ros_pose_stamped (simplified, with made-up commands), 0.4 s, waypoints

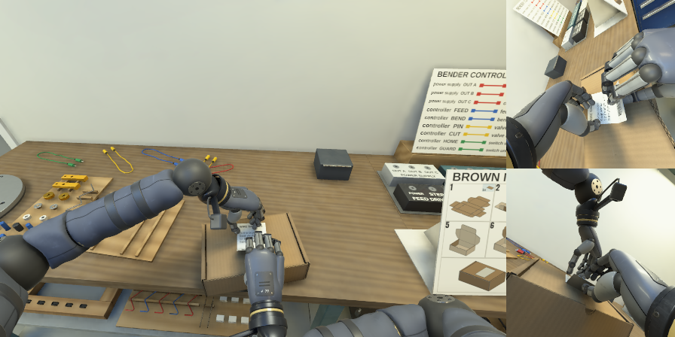R 448 -4 986, 85 6 -53, 53 1 85, 14, tips 16 32 124, 21 60 126, 4 61 125, -12 61 122, -27 63 109. L 514 13 979, 4 2 -100, -40 92 0, 30, tips 14 -24 125, 21 -70 125, 4 -70 125, -12 -70 122, -27 -72 109. Base. Camera 137 -2 1456, 79 -1 -61, -1 -100 0
right_pose: {position: {x: 0.4480, y: -0.0041, z: 0.9860}, orientation: {x: 0.606, y: 0.630, z: 0.361, w: 0.325}}
right_gripper: {position: 0.0136}
right_thumb: {thumb_x: 0.0155, thumb_y: 0.0322, thumb_z: 0.1241}
right_index: {index_x: 0.0212, index_y: 0.0603, index_z: 0.1258}
right_middle: {middle_x: 0.0042, middle_y: 0.0612, middle_z: 0.1254}
right_ring: {ring_x: -0.0125, ring_y: 0.0614, ring_z: 0.1217}
right_little: {little_x: -0.0275, little_y: 0.0634, little_z: 0.1093}
left_pose: {position: {x: 0.5142, y: 0.0131, z: 0.9792}, orientation: {x: -0.202, y: 0.979, z: 0.006, w: 0.023}}
left_gripper: {position: 0.0304}
left_thumb: {thumb_x: 0.0144, thumb_y: -0.0242, thumb_z: 0.1249}
left_index: {index_x: 0.0209, index_y: -0.0697, index_z: 0.1254}
left_middle: {middle_x: 0.0041, middle_y: -0.0696, middle_z: 0.1252}
left_ring: {ring_x: -0.0122, ring_y: -0.0695, ring_z: 0.1218}
left_little: {little_x: -0.0272, little_y: -0.0720, little_z: 0.1091}
base: {forward: 0.0000, left: 0.0000, turn_left: 0.000}

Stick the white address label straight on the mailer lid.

right_pose: {position: {x: 0.4456, y: -0.0035, z: 0.9819}, orientation: {x: 0.606, y: 0.630, z: 0.361, w: 0.325}}
right_gripper: {position: 0.0000}
right_thumb: {thumb_x: 0.0149, thumb_y: 0.0392, thumb_z: 0.1246}
right_index: {index_x: 0.0212, index_y: 0.0502, index_z: 0.1259}
right_middle: {middle_x: 0.0042, middle_y: 0.0535, middle_z: 0.1254}
right_ring: {ring_x: -0.0125, ring_y: 0.0536, ring_z: 0.1217}
right_little: {little_x: -0.0275, little_y: 0.0557, little_z: 0.1093}
left_pose: {position: {x: 0.4830, y: 0.0611, z: 0.9804}, orientation: {x: -0.233, y: 0.972, z: 0.006, w: 0.024}}
left_gripper: {position: 0.0303}
left_thumb: {thumb_x: 0.0146, thumb_y: -0.0243, thumb_z: 0.1249}
left_index: {index_x: 0.0213, index_y: -0.0702, index_z: 0.1252}
left_middle: {middle_x: 0.0041, middle_y: -0.0691, middle_z: 0.1254}
left_little: {little_x: -0.0273, little_y: -0.0718, little_z: 0.1091}
base: {forward: 0.0001, left: 0.0000, turn_left: 0.000}
